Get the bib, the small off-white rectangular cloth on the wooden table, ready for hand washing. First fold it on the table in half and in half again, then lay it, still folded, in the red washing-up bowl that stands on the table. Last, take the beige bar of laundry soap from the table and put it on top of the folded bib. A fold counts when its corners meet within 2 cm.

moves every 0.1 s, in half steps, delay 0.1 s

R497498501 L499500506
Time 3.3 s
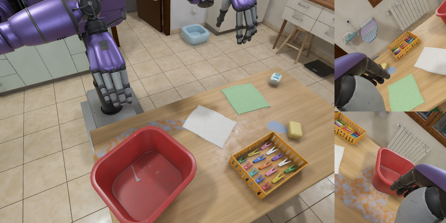C549 R442656428500600500542500409168t526482716i537682718m507683719r478684713l451681680e317591408 L583633513500600500457500590168t526519716i537318718m507317719r478316713l451319680e564633641

hold
Li502500500m501500500r500518502l500504502
Li503500500m502500500r501572489l503539511
R500498504 Li504500500m503500500r503603448l510593492
L496498503m503500500r504587407l513605443
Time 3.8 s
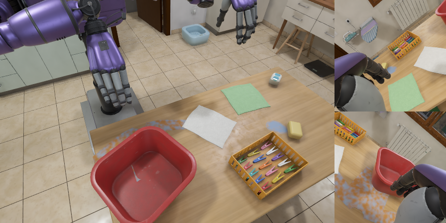C549 R442656427500600500542500409168t526482716i537682718m507683719r478684713l451681680e317591408 L583633513500600501457499590168t526519716i539318718m508317719r478367710l453345689e564633641

Lr503539419l509567421
Lr502507458l502518438
Ll500499477
Lr500499497l500497492
Lr500499498l501499495
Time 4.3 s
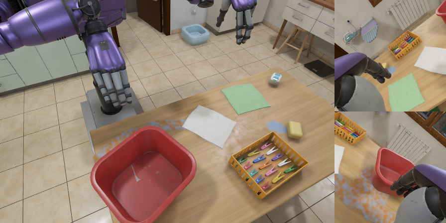C549 R442656428500600500542500409168t526482716i537682718m507683719r478684713l451681680e317591409 L582633513500600500457500590168t526519716i541318718m511317719r483430617l462433609e564633641

Ri501500500m501500500r500482502l500496502 Ll501500497
Ri503500500m502500500r501428488l503461511 Ll501500498
Ri504500500m503500500r503397448l510407492
Rm503500500r504414407l513395443
Rr503461420l509434421
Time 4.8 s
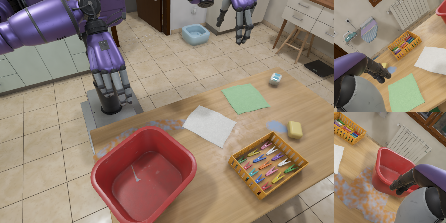C549 R442656428500600500541500409168t526482716i540682718m509683719r479589680l457608684e317591408 L582633513500600500457500590168t526519716i541318718m511317719r483430616l463432605e564633641

Rr502493458l502482438
Rl500501477
Rt500501500i501498501m500499500r500501497l501502490 Lt500499500i500502501m500501500
R501498503t500509502i501488501m500491500r500501498 L494500490t500491502i500512501m500509500
R508494502t500514502i500485501m500488500 L489504472t500486502i500515501m500512500
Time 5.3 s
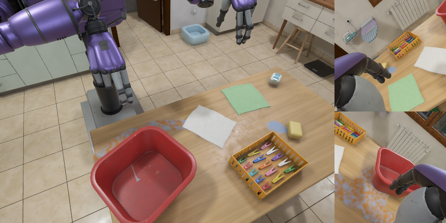C549 R442656428500600500542500409168t526481716i541681719m511682719r483570616l463568606e317591409 L582633513500600500457500590168t526519716i541319719m511318719r483430616l463432605e564633641

R511494501501498498500t500514501i500489500m500488500l500500499 L486504469500498500500t500486501m500512500
R508496502i500490499m500488500 L489504477i501510499m500512500e511444501
R505496504i500489500m500488500 L490502484i500511500m500512500e506470496
R506494505i500489500m500488500 L492504485i500512500m500512500e506482487
R505494503t500503498i500488500m500488500 L496506485494498499500t500497498i500506500m500512500e507500477
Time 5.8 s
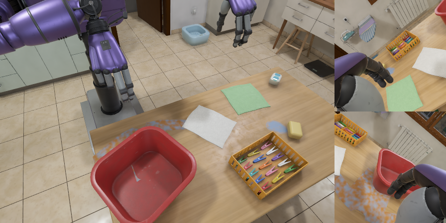C549 R444655428501600501542500409135t526499719i541658719m511662719r483571615l463568605e319591409 L580635505500600503456497590135t527502719i541342719m511338719r483430616l463432605e567619642

R504498500t500510500i500489500m500488500 L496508485496496500500t500489500i500505500m500505500e508512470
R506496501500498500500t500512500i500495500m500489500 L494506484t500488500i500504500m500505500e509508469
R507496504t500511500i500496500m500495500 L494504484t500488500m500503500e510500467
R510492503499498497500t500511500m500497500 L491502469494498499500t500496500i500504500m500505500r500500499l500500499e512524444
R515492501t500501500i500498500m500498500 L486504451i500501500m500502500r499500500e513560409
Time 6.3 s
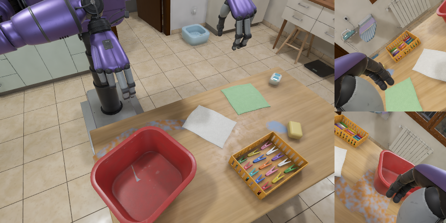C549 R447654427500600501543500410109t526511718i541647719m511647719r483571615l463568605e320591409 L579636498499600503454497589113t526489718i541349719m511349719r483430616l463432605e568616638

R521490499501498498500t500510500i500493500m500493499r500500497l501501497 L483508443t500495500i500503500m500503500e512570393
R525490499t500504500i500499500m500499500r499500500l501500500 L481510438496498498500t499500500i500499500m500499500r500500501l501500500
R533486501502496496500t500511500i500495500m500496500r500500499l501500499 L477512424496496498500t500499500
R542480500500494496500t500499500i500503500m500503501r500500502l500499501 L471514408496496498500
R546480498500494496500t500499500 L471518399498496499500
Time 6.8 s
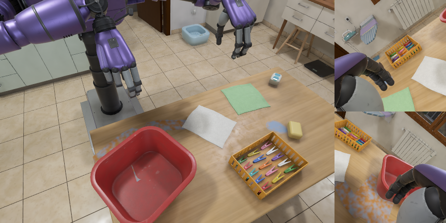C549 R454651427502600502546501411094t526522718i541641719m511642719r483570614l463568604e324590410 L574639479499600501451498587110t526487718i541350719m511350719r483430616l463432604e571628616

R547482499500494496500l500500501 L472518397496496498500
R547482500501494494500e523504507 L471516399495496497500e490528424
R545480500501496494500t500499500i500501500 L470516401495496496500e476530381
R545478500499496493500 L472514402497496496500e468538373
R542486496499496493500 L469522398496496498500
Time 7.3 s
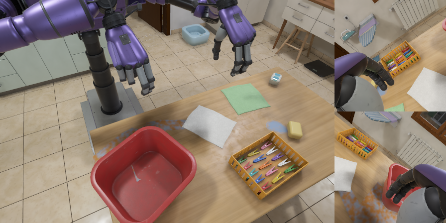C549 R468646426502600504551503414099t526519718i541645719m511645720r483571616l462568604e332588413 L567644451498600502448497585111t526487718i541350719m511350719r483430616l463432604e568635584

R539484497499496493500 L474518398493496496500
R532484502501496494500 L471514404493496496500
R523486502 L472512411494496495500
R520492501498498495500 L477514420494496495500
R515494501 L482512442
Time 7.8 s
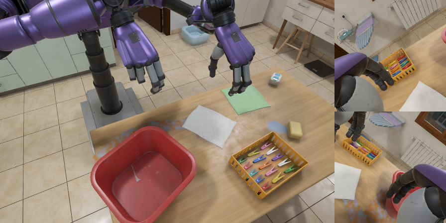C549 R477643425504600506554502416100t526519718i541645719m511645720r483571616l462568604e339587416 L560649424498600504444496583111t526487718i541350719m511350719r483430616l463432604e559637557

R507494504 L489504468
L495498488492498498500
R498498504499500497500
hold
hold
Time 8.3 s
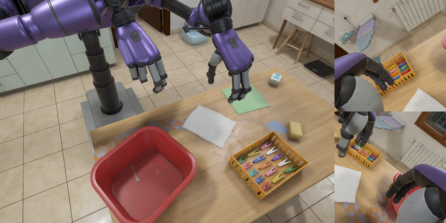C549 R479643425506600505554501416100t526519718i541645719m511645720r483571616l462568604e339588416 L558651417499600501443499582111t526487718i541350719m511350719r483430616l463432604e556638549

hold
hold
R498494504 L498496504
R497494505 L498496504
hold
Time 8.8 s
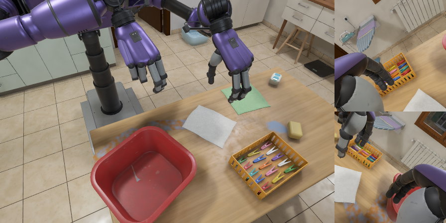C549 R479642425506600505554501416100t526519718i541645719m511645720r483571616l462568604e339588416 L558651417499600501443499582111t526487718i541350719m511350719r483430616l463432604e556638550

hold
hold
hold
R498502504 L498502504
R498510504e509548500 L496510503e487522480
R499522502e514582498 L499522502e484540474
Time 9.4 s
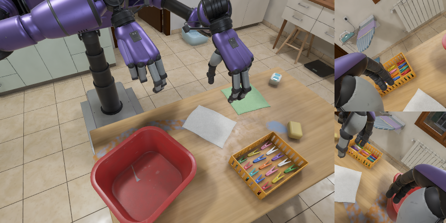C549 R479643425506600505554501416100t526519718i541645719m511645720r483571616l462568604e339588416 L558651418499600501443499582111t526487718i541350719m511350719r483430616l463432604e556638550

R501538503e516598499 L499538502e483554472
R502548501e516602499 L500546500e484560474
R500554504e517606502 L497552501e484564474
R500550504e515598501 L496548503e484560474
R498544504e514584503 L499542502e485554475
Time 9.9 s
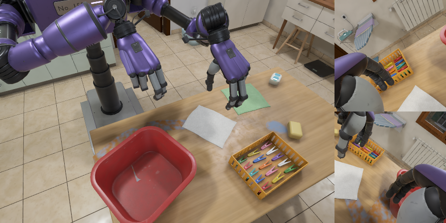C549 R479655425506600505554501416100t526519718i541645719m511645720r483571616l462568604e342611416 L558663418499600500443499582111t526487718i541350719m511350719r483430616l463432604e554653548

R500536504e513570502 L499536502e488546474
R500536504502500501500e513570502 L498536504e490546475
R499538502e513574502 L499540502e490550475
R499542502e513576502 L500542500e490552475
R498542504e513576502 L499540502e490550475
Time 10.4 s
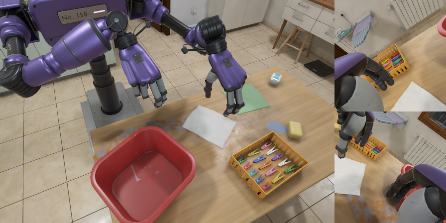C549 R479666425507600506554502416100t526519718i541645719m511645720r483571616l462568604e345630415 L558675417499600500443499582111t526487718i541350719m511350719r483430616l463432604e553668546

R500540504e514574503 L498536504e490548475
R500538504e514570503 L496536503e490548475
R499538502e514570503 L497538501e490548475
R499538502e514572503 L499538502e490548475
R499538502e513574504 L499536502e490550475
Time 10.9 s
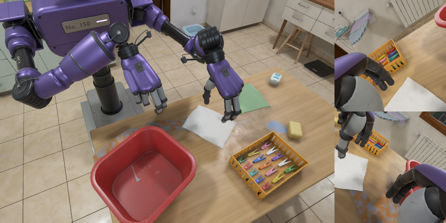C549 R479678425506600506554501416100t526519718i541645719m511645720r483571616l462568604e348649415 L558686418499600500443499582111t526487718i541350719m511350719r483430616l463432604e552682544

R500536504e515574505 L499534502e490548475
R498536504e517576506 L499534502e490548475
R498528504e519572507 L499526502e491546473
R498518504497500501500e521562508 L497516501e490538471
Re519544511 L497502501e488520474
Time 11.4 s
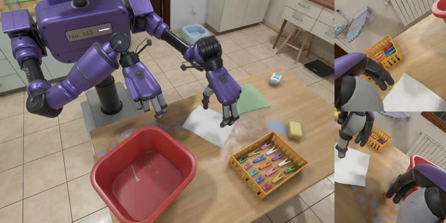C549 R479687425507600506554501416100t526519718i541645719m511645720r483571616l462568604e352668417 L558696418499600500443500582111t526487718i541350719m511350719r483430616l463432604e552696541

R500496504 L498494504e489506481
hold
hold
hold
L500518500
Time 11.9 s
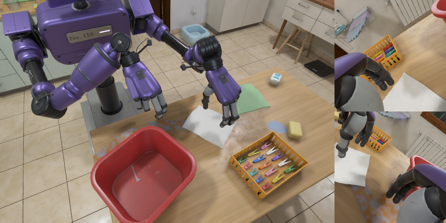C549 R479687425506600505554501416100t526519718i541645719m511645720r483571616l462568604e355672418 L558695418499600500443499582111t526487718i541350719m511350719r483430616l463432604e551698539

L500530500
L500546500
L501554498
L500548500
L499538502
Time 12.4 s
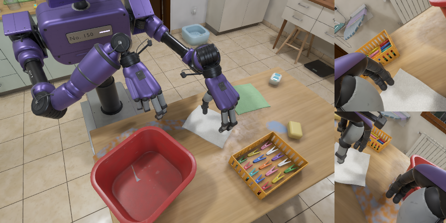C549 R479687425506600505554501416100t526519718i541645719m511645720r483571616l462568604e355672418 L558706417499600501443499582111t526487718i541350719m511350719r483430616l463432604e550703542

L498528504
L499522502
L499512502
hold
hold
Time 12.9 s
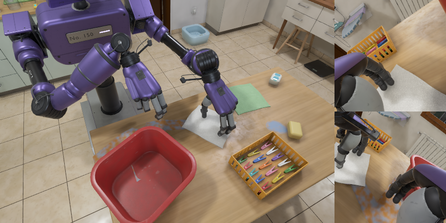C549 R479687425506600505554501416100t526519718i541645719m511645720r483571616l462568604e355672418 L558713417499600500443499582111t526487718i541350719m511350719r483430616l463432604e549707545

hold
hold
Lm501500500
L499500502
L499502502
L499502502
L499502502i501500500
L499504502t500499500
hold
Lm499500501
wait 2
L495504502502504501500
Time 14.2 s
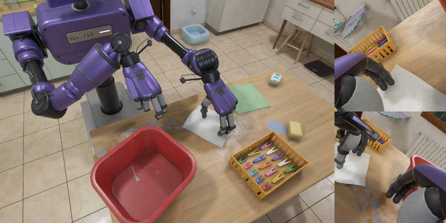C549 R479687425506600505554501416100t526519718i541645719m511645720r483571616l462568604e355672418 L559713417500600500443500582110t526487718i542350719m511350719r483430616l463432604e549708545

L488504505502508501500
L480502510502516501500i499500500
L472502515502524501500t499500499
L467502517501528503500
L464502518503530504500m501501500
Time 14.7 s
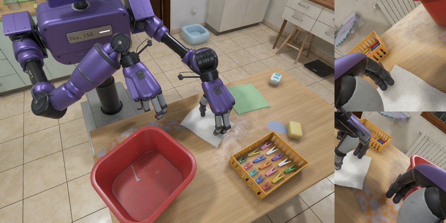C549 R479687425506600505554501416100t526519718i541645719m511645720r483571616l462568604e355672418 L554713419501600500455500589109t526485717i541350719m510349720r483430616l463432604e550708548

L464502518503532504500t500501500
L464502518503532504500
L464502518502530505500t500501501
L464502518502530505500i501501501m500501500
L466502519503528504500i501501500
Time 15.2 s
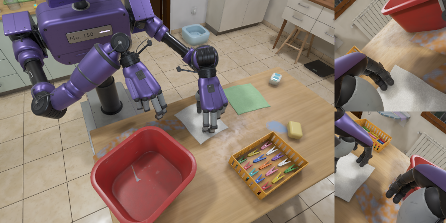C549 R479687425506600505554501416100t526519718i541645719m511645720r483571616l462568604e355672418 L545713424501600500483500599110t526486717i541350719m511350719r483430616l463432604e552710553

L469502518503526504500
L473504514503522504500t501501500
L482502509503516504500
L488502505503508504500
L494502504m501499500
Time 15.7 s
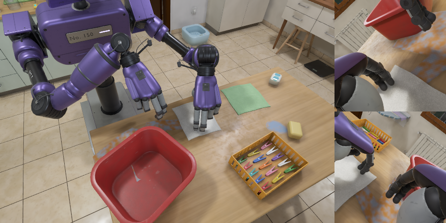C549 R479687425506600505554501416100t526519718i541645719m511645720r483571616l462568604e355672418 L538713427501600500504500600110t526486718i542350719m511351719r483430616l463432604e552710556

hold
hold
hold
R516502494500498500500t500508500i500492500m500491500e497490496 L497484501t500492500i500509500m500508500
R535506488501496498500t500512500i500488500m500488500e495470491 L499464502t500489500i500512500m499512500
R553508479502496496500t500512500i500488500m500487500e498454490 L510444498501498503500t500489500i500512500m499512500
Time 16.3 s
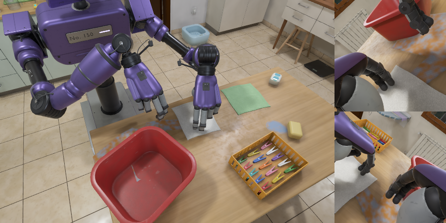C549 R481688424506600505555501417092t526523718i541641720m511640720r483571616l462568604e355671418 L538711427500600500504500600102t526483718i542355719m512354719r483430616l463432604e553710555

R567508473503494495500t500510500i500488500m500487500e500444491 L526434497500494504500t500490500i500512500m500512500
R575510470502494492500t500509500i500488500m500487500e503436495 L552448490501486507500t500491500i500512500m500512500
R576510468503494490500t500509500i500488500m500488500e502434496 L571470486499480511500t500491500i500512500m500512500
R575508470502494487500t500510500i500495500m500494500e504436500 L580484486498478513500t500490500i500512500m500512500
R573508469500494487500t500503500m500499500e510442507 L582486487497478510500t500490500i500511500m500511500
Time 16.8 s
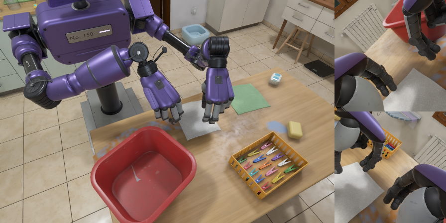C549 R501692417504599510561505421055t526539718i541621720m511619720r483571616l462568604e359651418 L550699424493600501492498600066t526467718i542375719m511374719r483430616l463432604e555701550

R571506468498496486500t500507498i500495499m500495498r500500498l501500498e515454514 L580486486496478507500t500490500i500505500m500505500
R568504471499498484500t500503500i500497500m500499500r499500500l501500500e524468519 L575484488496478507500t500495500i500501500m500501500
R552504476498498486500t500508499i500497500m500496499r500500499l501500499e515478514 L557492492497482505500t501489498i499507499m500506499r500500497l500500498
R535502484495500487500t501517496i499493498m500493497r500501496l500501496e505488507 L536496495496488500500t500497500i500502500m500502500r499500500l500500501
R515494492t499500500i500499500m500501500r500500501l500500501e500502500 L514494498t500493499i500503499m500503499r500500499l500500499
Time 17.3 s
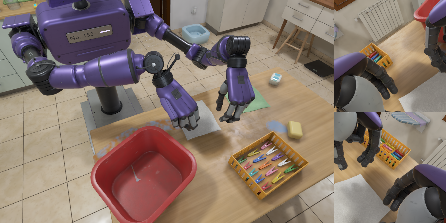C549 R518696409507599513566506425042t527548717i541617719m511616719r483570615l463568604e367634424 L569696420482598499476496597042t527453717i541386719m511385719r483430614l463432603e556696547

Rt499495501i500502500e495512496 Lt501484496i499507498m500507497r500499496l501499497
Ri501504501l501500503 Lt499500500i500498500m500499500r500500501l501500500
Lr500500502
Rl501500500
L498496504500500500500l500500501
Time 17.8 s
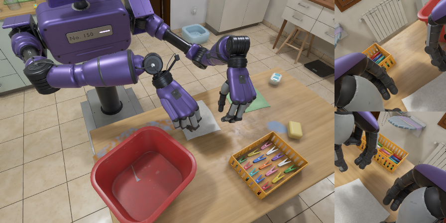C549 R520695408511599511565501424044t526547717i542617719m511617719r482570616l463569604e366632423 L570696420484599497474498597040t526451717i541385719m511385718r483430615l463432604e557696548

R503504499 L496502500
R511514492 L491512491
R520528483500498500500 L482526482500498500500
R525538476 L475536474
R527540477 L474538476
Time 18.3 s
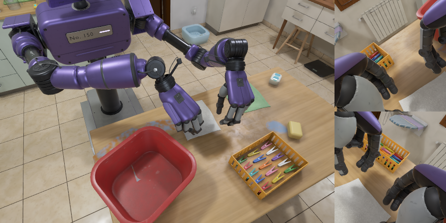C549 R523700405510599511566502425045t526547717i542617719m511617719r482570616l463568605e368635425 L567700417484599498473498596042t526452717i541384719m511384719r483430616l463432604e555698547

R520534481 L481534484498500499500
R514530489 L487530489
R507528495 L492526494
R504528497e514526509 L493526496
R503524499497500496500e512524508 L496524500
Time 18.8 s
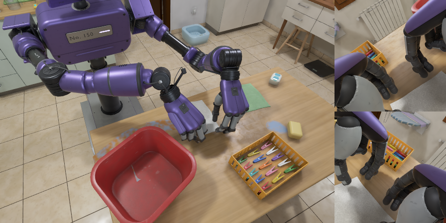C549 R528709401510599512566502425045t526547717i542617719m511617719r482570616l463568605e374641429 L563709413485599497473499596042t526452717i541384719m511384719r483430616l463432604e552703547

R502514501 L497514501
L497502501
hold
L499498502
hold
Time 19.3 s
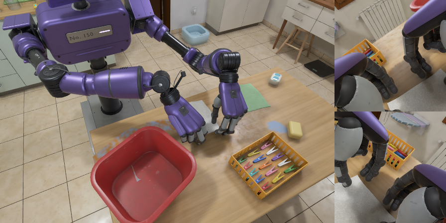C549 R528712400511599511566501425045t526547717i542617719m511617719r482570616l463568605e373643429 L563712412484599497473499596042t526452717i541384719m511384719r483430616l463432604e552705548

hold
Rm501501500 L499498502
R499500502 L499500502
R499502502 L499502502
R498504504t501499501 L497504501
L497504501m500500501
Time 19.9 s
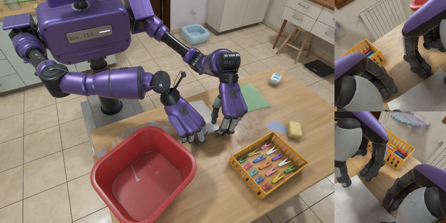C549 R528713400511599511566501425045t526546717i542617719m511617718r482570616l463568605e374643429 L563713412484599497473499596042t526452717i541384719m511384718r483430616l463432604e552705548

Rm499501501
Lm500499501
Rt501499500 Lt501500500
Lm500498501
Rt500505500i500497500m500497501 L498504504t501496500i500503500m500503501
R497504505t500506500i500496501m500496501 L497504505m500504501
R496504507 L496504507t500496500i500504500
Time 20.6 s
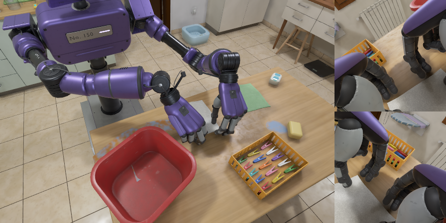C549 R529712400512599510566500425042t526548718i542616719m511617719r482570616l463568605e373643429 L563713412485599496473500596039t526451717i541385719m511385719r483430616l463432604e552706548

R496504509t500506500i500495500m500495500 L496504507t500496500i500503500m500505500
R496504509t500505500i500493500m500495500 L497504510i500503500m500505500
R496504509t500505500i500493500m500495500 L497504510t500497500i500504500m500505500
R496502509t500505500i500494500m500495500 L496504507t500497500m500504500
R496502509t500505499i500493499m500496500 L496504507t499497500i500504500m500504500
